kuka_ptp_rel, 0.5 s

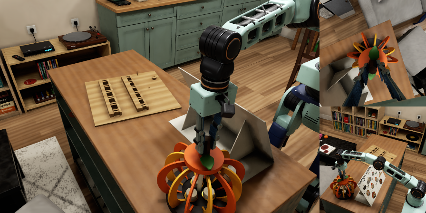R joints 4 65 19 34 -17 82 -78, 722 18 241, 1 1 -100, 99 -11 0, 27. Torso joints 458. Base. Camera 1098 365 716, -44 -68 -58, -84 54 0

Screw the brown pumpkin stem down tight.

PTP_REL {A1 -2.08, A2 -1.48, A3 -8.58, A4 2.09, A5 8.02, A6 -2.00, A7 58.92}
GRIP(0.0)
